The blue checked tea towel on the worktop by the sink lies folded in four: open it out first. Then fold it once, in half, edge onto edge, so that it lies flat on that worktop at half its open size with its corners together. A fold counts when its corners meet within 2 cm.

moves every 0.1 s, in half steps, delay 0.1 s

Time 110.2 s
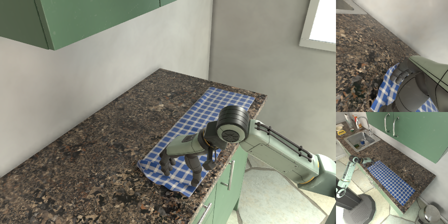C535 R503653391498600501415498553070t520512649i527599650m505602650r484602646e608634363

Rt500502500m500499500r500497500
Rt500510499i500493499m500496499
Rt500498500i500502500m500501500r500502500
R501502514t500493500i500507500m500505500r500506500
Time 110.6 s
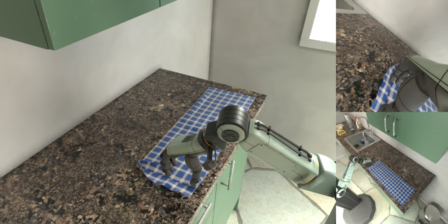C535 R503653391498600501415498553060t520518648i527595650m505599649r484598646e608634363

R500504534t500486500i500513500m500509500r500509500
R501508559t500487500i500512500m500510500r500511500
R501512579500498500500t500488500i500511500m500511500r500511500
R501514576t500488500i500511500m500511500r500511500
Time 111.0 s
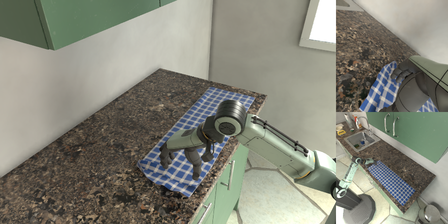C535 R503654400498600501415498553086t519504649i527609650m505609650r484609646e607633365

R502510563t500489500i500510500m500511500r500511500
R500506547t500489499i500510499m500511500r500510500
R502504533502498499500i500507499m500508500r500508500
R502502516
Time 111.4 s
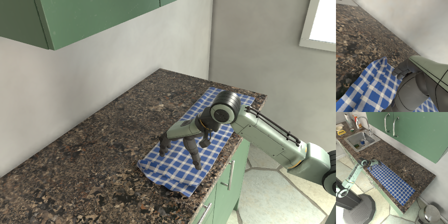C535 R503656413498600500415499552115t519489648i527623650m505623650r484623646e606633370

R500500507
hold
hold
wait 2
Re498508501
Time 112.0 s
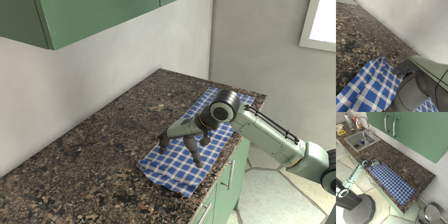C535 R503657415499600501414499551115t519487648i527625649m505625650r484626646e605632371

R500498500e496514501
Re492516503
Re491518504
Re489524505
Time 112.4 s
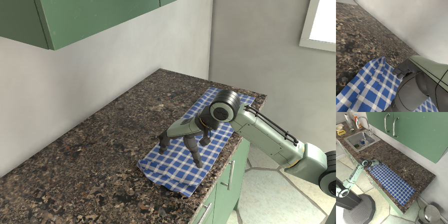C535 R503656415499600501414498551115t519487648i527625649m505625650r484626646e604635371

Re486528505
Re485530506
Re483532507
Re481532509
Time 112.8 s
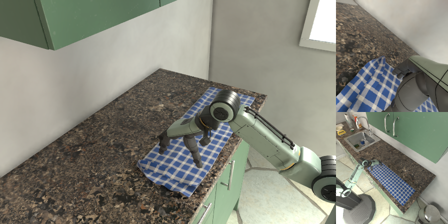C535 R503657415499600501414498551115t519487648i527625649m505625650r484626646e602641372

Re480532507
Re479532508
Re477532509
Re477532509
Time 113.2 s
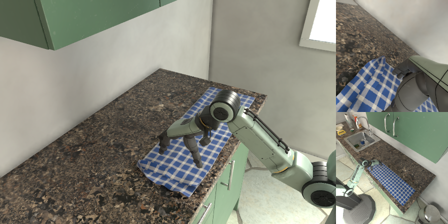C535 R503656415498600501414498551115t519487648i527625649m505625650r484626646e598648374

Re477530509
Re477528509
Re477528509
Re479526508
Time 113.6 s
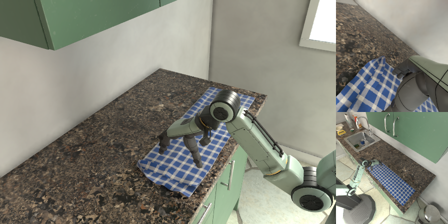C535 R503656415499600501414498551115t519487648i527625649m505625650r484626646e593655376

Re483520507
R499500498e485516506
Re488514504
R500502500
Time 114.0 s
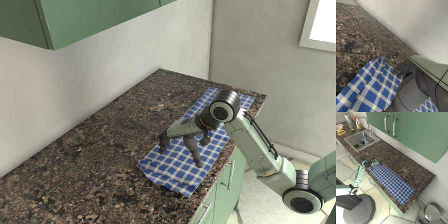C535 R503656415499600501414498551115t519487648i527625649m505625650r484626646e589659378

Re497506502
hold
hold
hold
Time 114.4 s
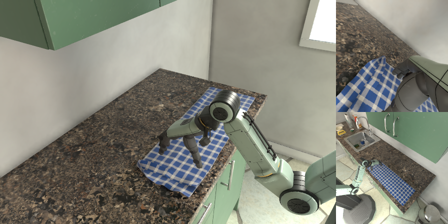C535 R503657415499600501414499551115t519487648i527625649m505625650r484626646e588661378

hold
R499510498
R499518498
R499524498500502500500
